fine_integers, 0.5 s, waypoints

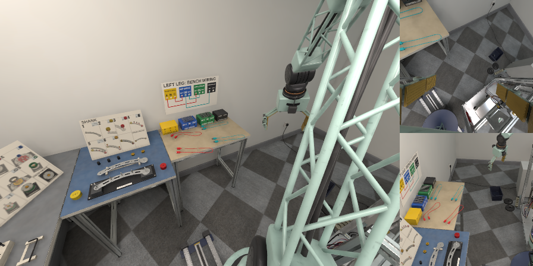R 473 -558 327, 7 -29 -95, -67 -72 17, 176. Base. Camera 59 173 796, 73 -34 -59, -42 -91 0
47330,-55781,32656,26945,-10254,2544,17592,0,0,0

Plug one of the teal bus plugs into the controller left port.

47358,-55788,32642,26931,-10260,2474,17598,12276,8,15
